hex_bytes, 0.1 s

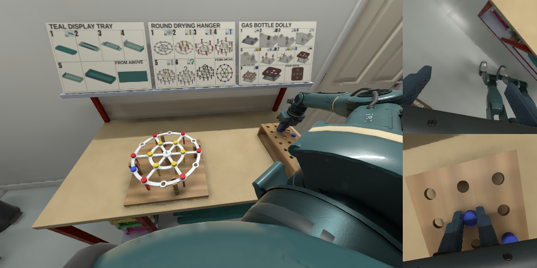R 454 487 589, -2 98 20, 99 0 11, 20. L -545 250 -27, 0 100 0, 79 0 61, 110. Base. Head -37 42. Camera 1412, 0 67 75, 100 0 0

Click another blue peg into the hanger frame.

81D7F977D800800800FFF800800800800800800000800800800800800
